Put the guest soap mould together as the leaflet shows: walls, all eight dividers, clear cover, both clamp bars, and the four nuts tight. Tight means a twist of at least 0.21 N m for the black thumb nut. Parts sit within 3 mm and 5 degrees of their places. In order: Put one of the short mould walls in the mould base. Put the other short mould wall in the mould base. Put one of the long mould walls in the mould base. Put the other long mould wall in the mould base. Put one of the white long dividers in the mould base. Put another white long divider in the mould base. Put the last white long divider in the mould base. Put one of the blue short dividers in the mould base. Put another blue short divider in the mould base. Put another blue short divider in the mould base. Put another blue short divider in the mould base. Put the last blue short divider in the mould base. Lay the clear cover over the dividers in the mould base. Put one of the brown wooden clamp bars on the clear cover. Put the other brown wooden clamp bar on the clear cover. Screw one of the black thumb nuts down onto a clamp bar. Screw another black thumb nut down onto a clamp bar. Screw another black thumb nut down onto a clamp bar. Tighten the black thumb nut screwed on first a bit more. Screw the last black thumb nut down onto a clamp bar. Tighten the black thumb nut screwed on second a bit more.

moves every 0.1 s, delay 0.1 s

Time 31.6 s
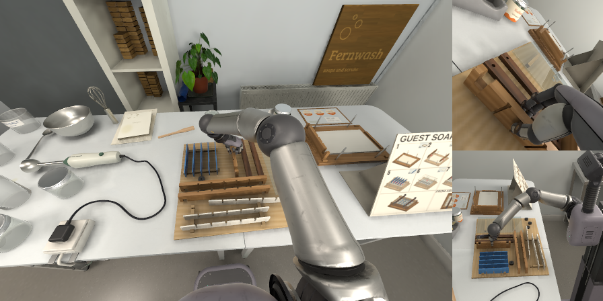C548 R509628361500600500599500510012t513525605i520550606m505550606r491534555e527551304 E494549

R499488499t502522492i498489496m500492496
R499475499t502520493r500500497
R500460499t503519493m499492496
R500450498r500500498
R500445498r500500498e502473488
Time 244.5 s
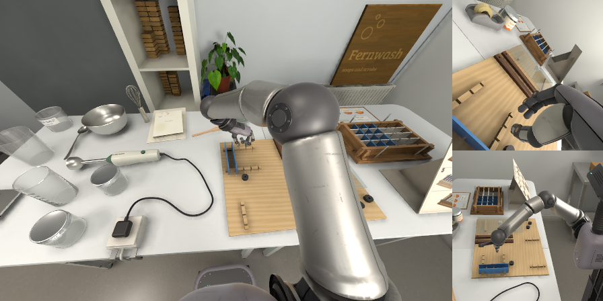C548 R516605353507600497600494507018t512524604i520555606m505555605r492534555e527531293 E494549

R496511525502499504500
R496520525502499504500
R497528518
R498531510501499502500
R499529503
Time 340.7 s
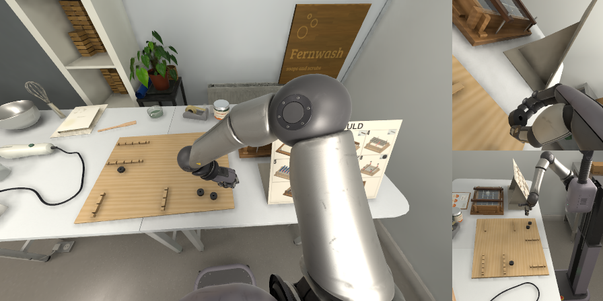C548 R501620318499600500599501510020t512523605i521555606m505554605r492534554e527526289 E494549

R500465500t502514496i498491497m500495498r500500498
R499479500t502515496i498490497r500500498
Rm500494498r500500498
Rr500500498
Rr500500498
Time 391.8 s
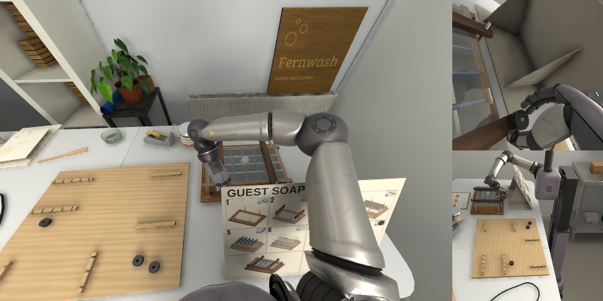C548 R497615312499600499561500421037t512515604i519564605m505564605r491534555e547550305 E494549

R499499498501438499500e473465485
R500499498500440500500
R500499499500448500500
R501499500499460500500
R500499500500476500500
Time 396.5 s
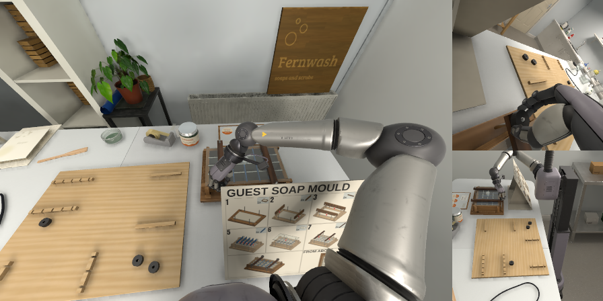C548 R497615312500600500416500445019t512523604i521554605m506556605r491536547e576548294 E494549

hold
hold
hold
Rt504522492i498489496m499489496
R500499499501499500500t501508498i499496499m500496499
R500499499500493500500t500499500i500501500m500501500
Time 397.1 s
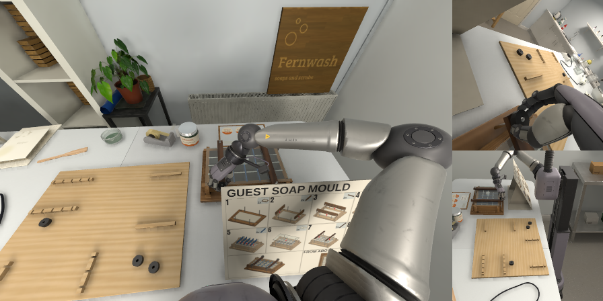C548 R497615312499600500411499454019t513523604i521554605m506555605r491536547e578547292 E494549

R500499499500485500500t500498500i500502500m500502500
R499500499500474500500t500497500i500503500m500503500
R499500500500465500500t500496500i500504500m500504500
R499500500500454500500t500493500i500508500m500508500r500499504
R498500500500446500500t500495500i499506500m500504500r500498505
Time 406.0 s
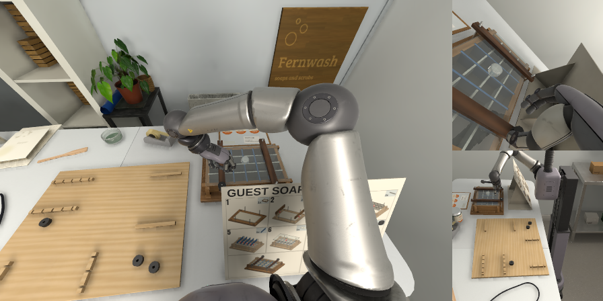C548 R496602322501600499599499483039t513514604i520564605m505565605r492534555e535532296 E494549

R499499498 B476522500
B467530500
B460537500
R498499497501500500500 B455542500
B451545499
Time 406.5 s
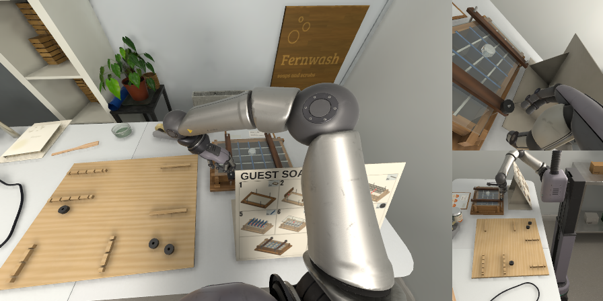C548 R496602321500600499599499483039t513514604i520564605m505565605r492534555e534532295 E494549

B450545499
B451544500
B454542500
B459537500
B467531500
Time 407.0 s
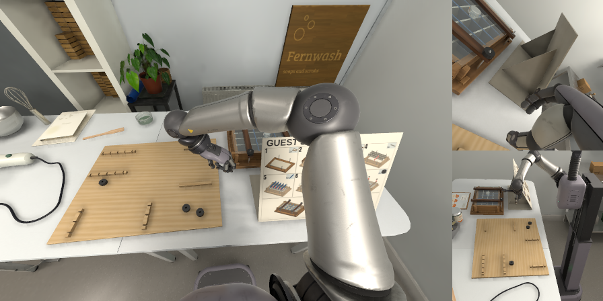C548 R496602322500600500599500483039t513514604i520564605m505565605r492534555e535532296 E494549

R501500502 B476523500
B485514500
hold
hold
hold
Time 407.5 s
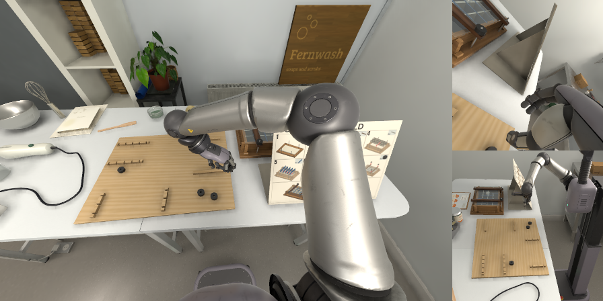C548 R496602322501600500599499483039t513514604i520564605m505565605r492534555e536532297 E494549

hold
hold
hold
hold
hold
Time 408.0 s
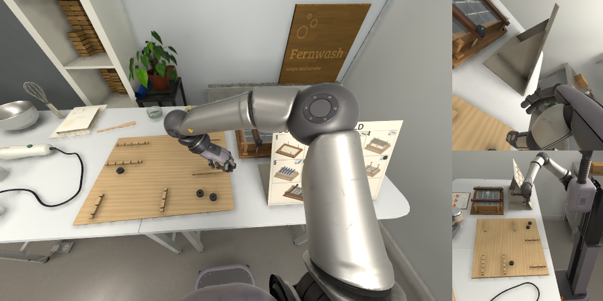C548 R496602322500600500599500483039t513514604i520564605m505565605r492534555e535532296 E494549

hold
hold
R493502490
R487506481
R480514472
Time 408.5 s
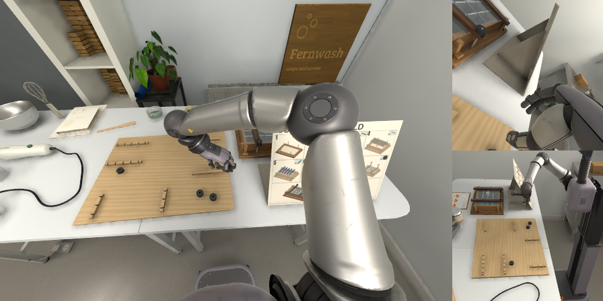C548 R496602322500600500599500483039t513514604i520564605m505565605r492534555e535532296 E494549

R478521469
R481529473
R487533481
R493536489
R497537495
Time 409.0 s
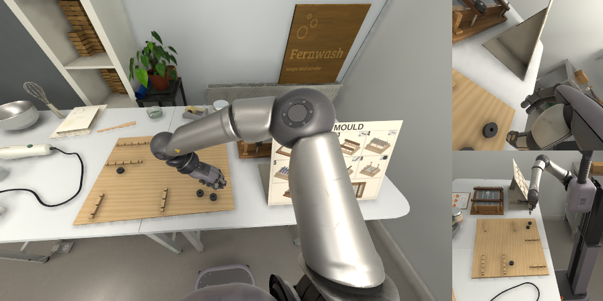C548 R488611311501600500599499483039t513514604i520564605m505565605r492534555e528535297 E494549

R499534498
R500529499
R500519500
hold
hold
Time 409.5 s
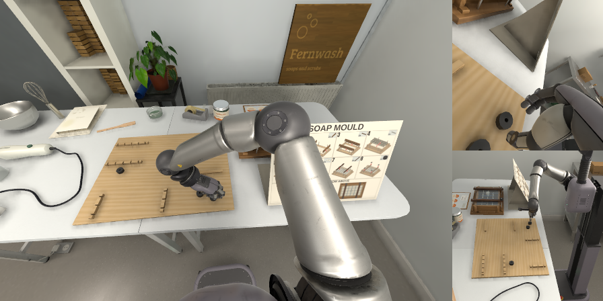C548 R488625310500600499599499483039t513514604i520564605m505565605r492534555e524542300 E494549

hold
hold
R501508500500499500500i500501500
R502517501500498500500
R502523501
R501521500
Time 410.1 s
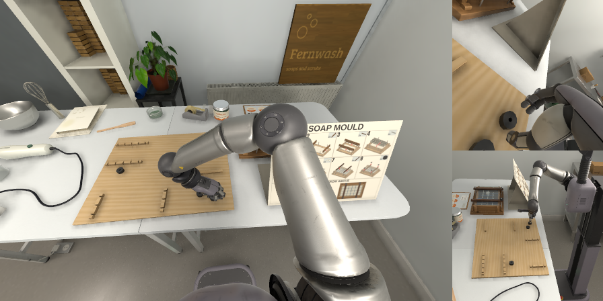C548 R488628310500600500599500484039t513514604i520565605m505565605r492534555e523543300 E494549

R500514500
hold
hold
hold
R500499499t500504500i500496500m500496500
Rt500505500i500495500m500495500
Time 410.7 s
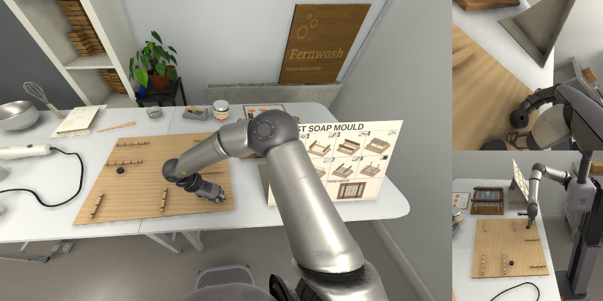C548 R488634310500600499599500485039t513514604i520565605m505565605r492534555e522547302 E494549

Ri500495500m500495500
Rt500504500i500495500m500495500
Rt500503500i500495500m500495500
Rt500503500i500495500m500495500
Rt500503500i500495500m500495500
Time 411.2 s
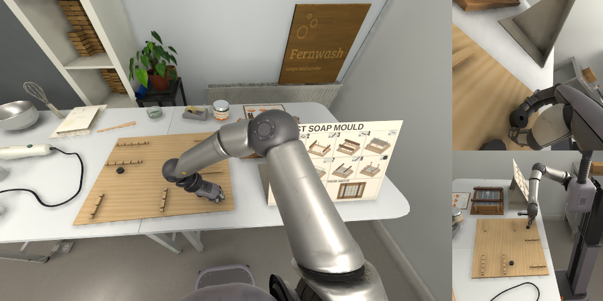C548 R488634310500600499599500485026t513519604i520558605m505558605r492534555e522546302 E494549

Rt500499500i500499500m500495500
R500498499m500495500
R500490499t500504499i500497499m500499499
R500480499t501511498i500495499m500498498r500500498
R500466499t501510499i500495499m500498499
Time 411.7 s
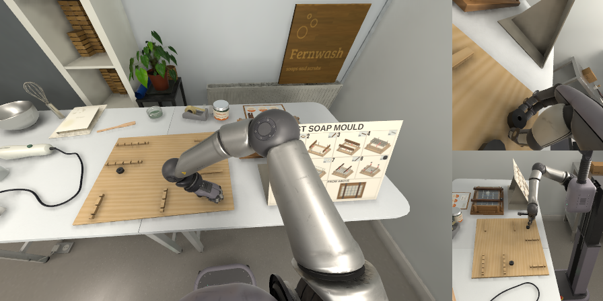C548 R488633310500600499599500485023t513519604i520556605m505551605r492534555e522546301 E494549

R500457500t501506499m500499499r500500497
R499451502500499499500t501506499i499494498m500498499
R498450506500498499500t501507498i499493498m500497498r500500498
R495456518500495499500t501509498r500500498
R491465530500491500500t501510497i499493498m500497499r500500498
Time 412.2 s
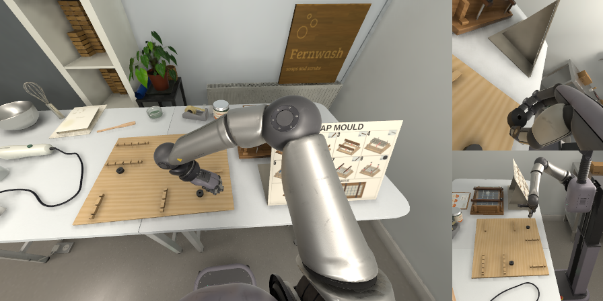C548 R488616311501600500599499486019t512521604i520555605m505551604r492534552e527537298 E494549

R488478542500488500500t502511497i498492498r500500498
R486489546500487500500m500496499r500500498
R488497542500489500500t502512497i498491498r500501498
R490500532500491500500t502513497m500495499r500501498
R494500519
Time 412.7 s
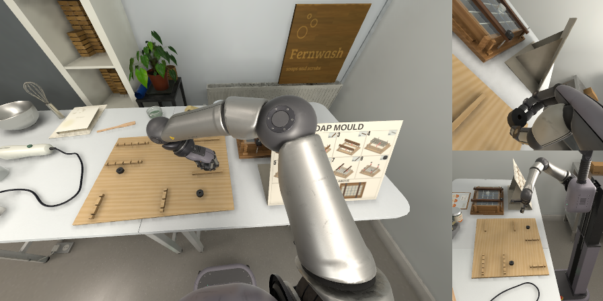C548 R484606325501600499600499499019t512522604i520555605m505551604r492534550e523538298 E494549

R497500508501497500500r500501499
Rt502509498i499493498m500498499r500501499
hold
Rr500501499
Rt501509498
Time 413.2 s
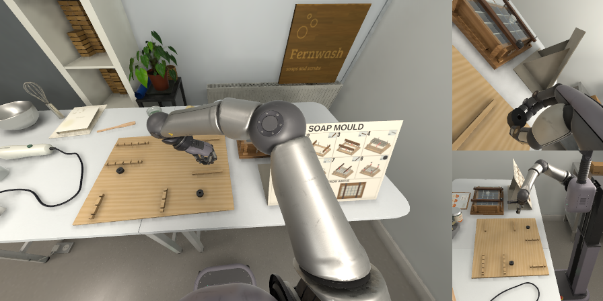C548 R482607332501600499600499506019t513522604i520555606m505551605r492536548e521540298 E494549

B503495500
B507488500
B512478500
B517469500
B522461500
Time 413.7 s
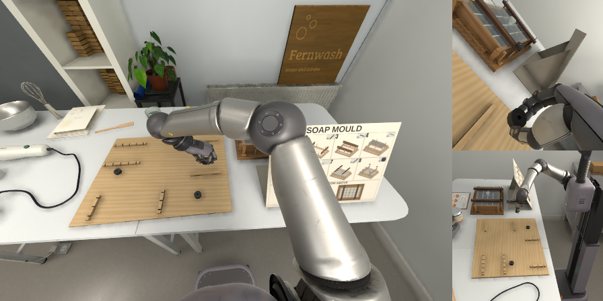C548 R482607332501600500600499506019t513521604i520555606m505551605r492536547e523540299 E494549

B526454500
B529448500
B532443500
B534440500
B536437500
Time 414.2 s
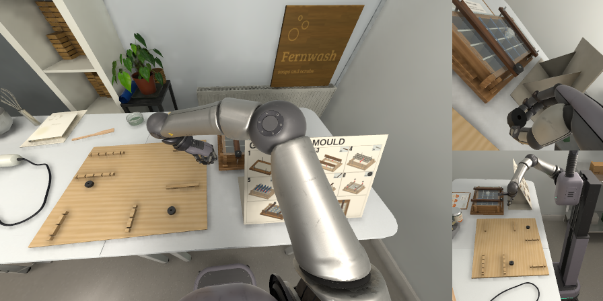C548 R482607332501600500600499506019t513521604i520555606m505551605r492536547e522540298 E494549

B536437500
B535437500
B534440500
B532443500
B530448500
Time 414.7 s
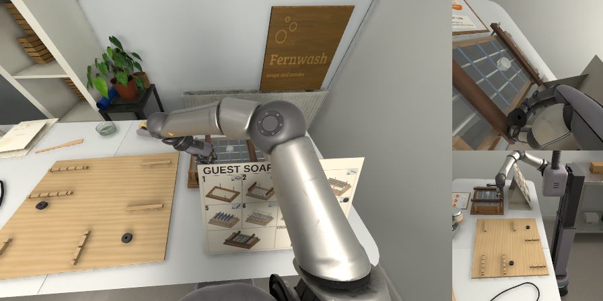C548 R482607332501600499600499506019t513521604i520555606m505551605r492536547e521540298 E494549

B526454500
B522461500
B517469500
B513477500
B507487500
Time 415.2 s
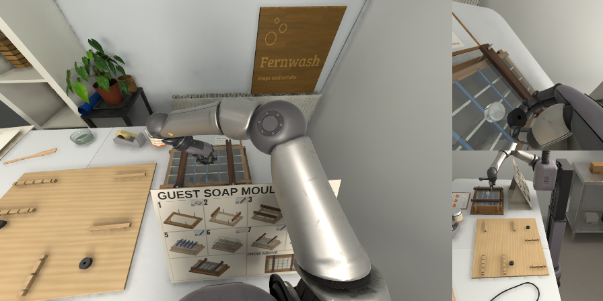C548 R482607332500600499600500506019t513521604i520555606m505551605r492536547e521540297 E494549

hold
hold
hold
hold
hold
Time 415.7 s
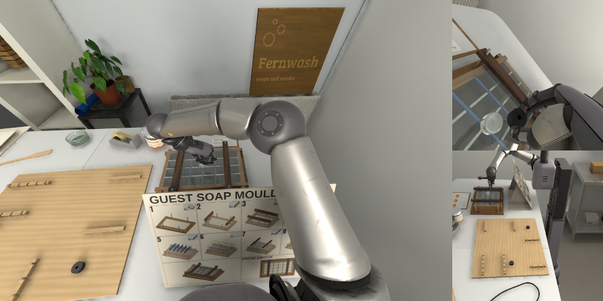C548 R482607332501600500600499506019t513521604i520555606m505551605r492536547e522540298 E494549

hold
hold
hold
R507499492
R515499485
